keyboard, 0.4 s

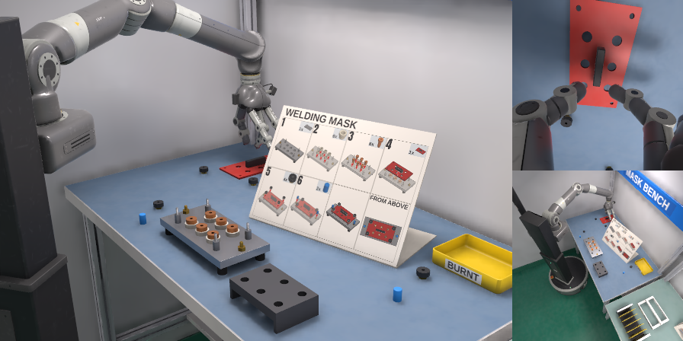R -31 592 1818, -1 100 -2, 64 -1 -77, 30, tips 0 -28 176, 30 124 157, 0 26 178, -30 125 157. Base. Camera 685, -1 36 93, 100 3 0

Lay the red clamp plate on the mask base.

> d6 f27 w3 e3
